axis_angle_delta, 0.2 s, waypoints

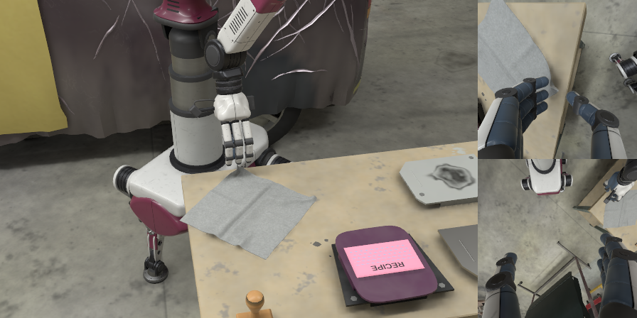R 454 78 444, 0 0 -100, 0 100 0, 126, tips 0 -75 145, 23 74 147, 0 74 147, -23 74 147. L 336 380 45, 22 26 -94, -62 -70 -34, 28, tips 0 24 145, 23 -22 147, 0 -22 147, -23 -22 147. Camera 1199 1019 800, -66 -48 -58, -58 82 -2

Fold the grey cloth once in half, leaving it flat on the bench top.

right position: 0.0 0.0 0.0
left position: 0.3 0.5 -1.4; rotation: -0.79 -0.61 -0.02 0.1; gripper: 2.8; thumb: 0.0 0.0 0.0; index: 0.0 0.0 0.0; middle: 0.0 0.0 0.0; ring: 0.0 0.1 0.0
